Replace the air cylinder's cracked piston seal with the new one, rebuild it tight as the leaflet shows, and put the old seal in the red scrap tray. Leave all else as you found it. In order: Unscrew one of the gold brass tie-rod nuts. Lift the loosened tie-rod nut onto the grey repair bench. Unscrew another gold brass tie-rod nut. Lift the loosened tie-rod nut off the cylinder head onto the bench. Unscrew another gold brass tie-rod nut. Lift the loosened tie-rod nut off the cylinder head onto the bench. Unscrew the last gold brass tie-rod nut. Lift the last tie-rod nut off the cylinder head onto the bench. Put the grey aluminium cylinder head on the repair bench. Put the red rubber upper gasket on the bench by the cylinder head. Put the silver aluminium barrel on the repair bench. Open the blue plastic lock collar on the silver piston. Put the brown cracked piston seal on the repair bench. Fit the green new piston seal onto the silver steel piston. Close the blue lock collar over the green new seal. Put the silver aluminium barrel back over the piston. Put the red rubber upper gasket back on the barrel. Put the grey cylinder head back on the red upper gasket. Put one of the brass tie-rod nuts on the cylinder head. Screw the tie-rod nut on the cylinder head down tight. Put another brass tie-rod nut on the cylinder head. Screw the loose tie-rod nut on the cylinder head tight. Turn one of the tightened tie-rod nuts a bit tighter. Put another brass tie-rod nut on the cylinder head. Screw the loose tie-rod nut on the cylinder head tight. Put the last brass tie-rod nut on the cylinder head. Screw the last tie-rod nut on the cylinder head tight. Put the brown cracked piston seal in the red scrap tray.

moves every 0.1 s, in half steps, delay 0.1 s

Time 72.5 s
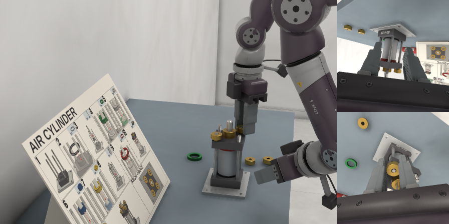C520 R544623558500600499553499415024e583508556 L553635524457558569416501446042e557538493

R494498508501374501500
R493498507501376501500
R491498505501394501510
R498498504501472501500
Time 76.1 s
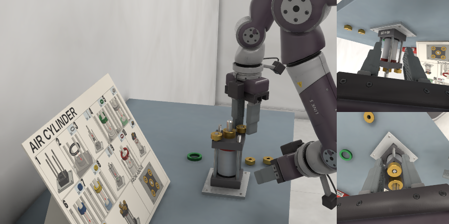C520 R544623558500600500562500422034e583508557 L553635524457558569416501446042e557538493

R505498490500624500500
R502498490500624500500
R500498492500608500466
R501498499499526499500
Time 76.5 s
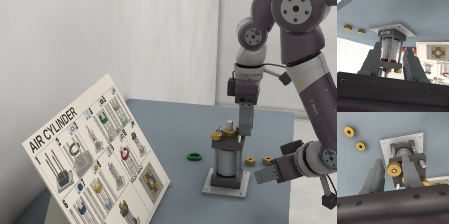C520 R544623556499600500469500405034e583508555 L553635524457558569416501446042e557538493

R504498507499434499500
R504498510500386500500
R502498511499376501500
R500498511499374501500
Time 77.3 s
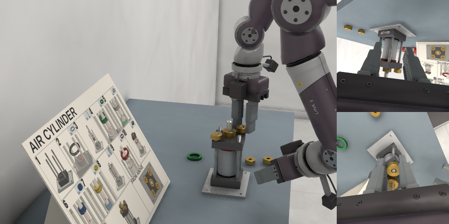C520 R543623558500600500579500438025e583508557 L553635524457558569416501446042e557538493

R493498504500394500510
R500498503501474501500
R507500502501564501500
R511500498500614500500
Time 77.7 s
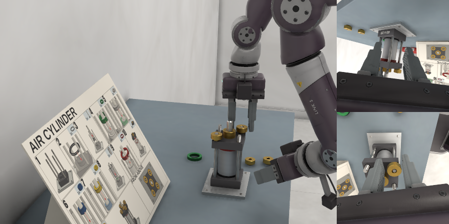C520 R542623559500600500599500487035e583509557 L553635524457558569416501446042e557538493

R512498495501622499500
R510498493501624499500
R509498492500622500500
R506498489500624500500
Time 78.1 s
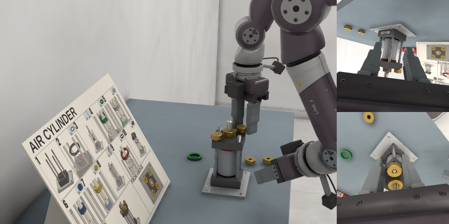C520 R544623558500600500554500416035e583508557 L553635524457558569416501446042e557538493

R503498489501626499500
R502498490501626499500
R500498492500608500465
R501498499500524500500
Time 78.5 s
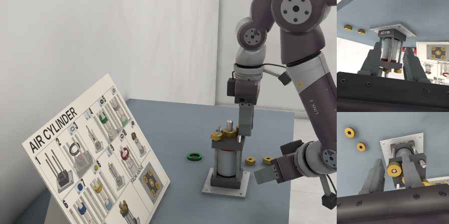C520 R544623556500600500478500403035e583508555 L553635524457558569416501446042e557538493

R503498506499434501500
R504498510499386501500
R502498511500378500500
R500498511500376500500
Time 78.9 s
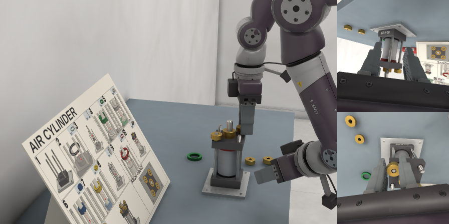C520 R544623557500600500512500401024e583508556 L553635524457558569416501446042e557538493

R497498511499376501500
R495498510499376501500
R494498508500376500500
R491498505500378500500
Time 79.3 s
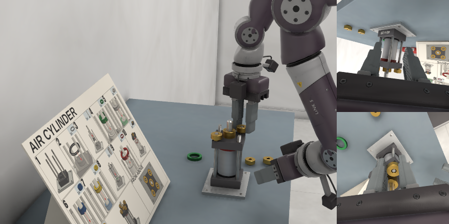C520 R543623558500600500585500447024e583508557 L553635524457558569416501446042e557538493

R493498504499392501510
R500498503500472500500
R508498500500562500500
R511498498500610500500
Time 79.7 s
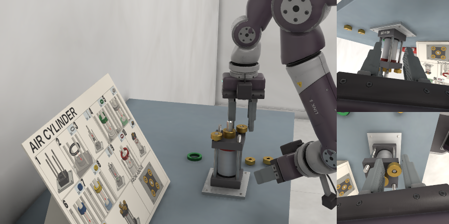C520 R542623559500600500599500489034e583509557 L553635524457558569416501446042e557538493

R512498495501622499500
R510498493501622499500
R509498492501620499500
R506498492500620500500
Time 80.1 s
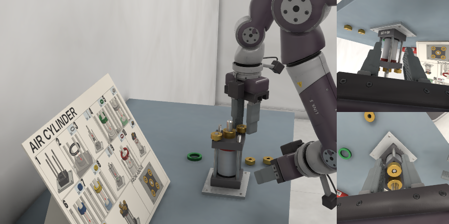C520 R544623558500600500556500417034e583508557 L553635524457558569416501446042e557538493

R505498490500620500500
R502498490500620500500
R502500490501612499500
R500500494501572499500
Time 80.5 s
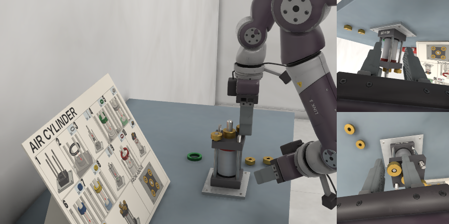C520 R544623556500600500474500403034e584507556 L553635524457558569416501446042e557538493

R500498497500528500500
hold
R503498500
R503498500500492500466
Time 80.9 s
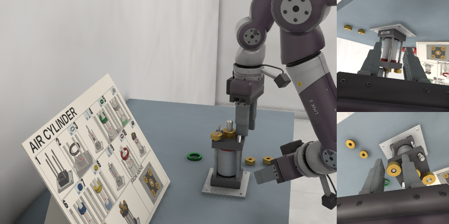C520 R544623555500600500453500412034e583508555 L553635524457558569416501446042e557538493

R504498504499452501500
R504500507499408501500
R504500510500384503500
R501500510500380503500
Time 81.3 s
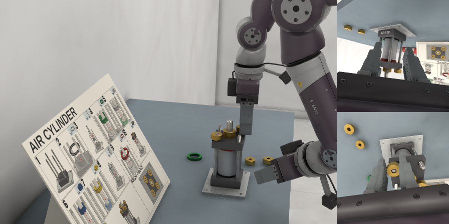C520 R544623556500600500495500400025e584508556 L553635524457558569416501446042e557538493

R498500510500380500500
R497500508500382500500
R494500508500380500500
R493500507501382501500
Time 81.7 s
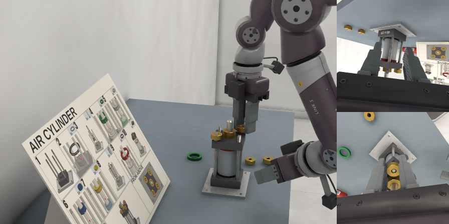C520 R544623558500600499573500432025e583508557 L553635524457558569416501446042e557538493

R491500505501380501500
R493500504501394501510
R499500501501478501500
R508498500500566500500
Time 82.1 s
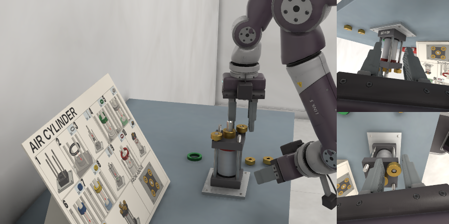C520 R542623559500600500600500497035e583509557 L553635524457558569416501446042e557538493

R513498496500614500500
R512498495500626500500
R510498493500624500500
R509498492500624500500
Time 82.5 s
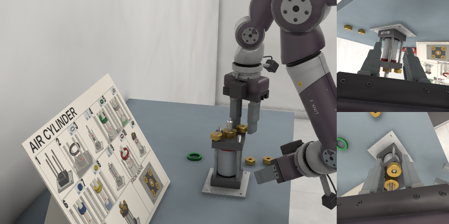C520 R543623558500600500578500437035e583508557 L553635524457558569416501446042e557538493

R506498492501624499500
R503498489501622499500
R500498489500624500500
R500498492500608500465
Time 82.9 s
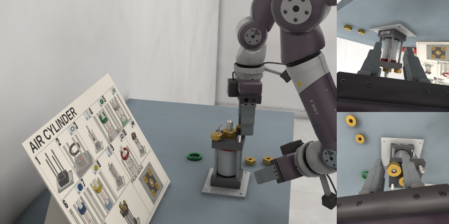C520 R544623556499600500489500401035e584508556 L553635524457558569416501446042e557538493

R501498499500524500500
R504498504499434501500
R504498510499386501500
R502498511500378500500
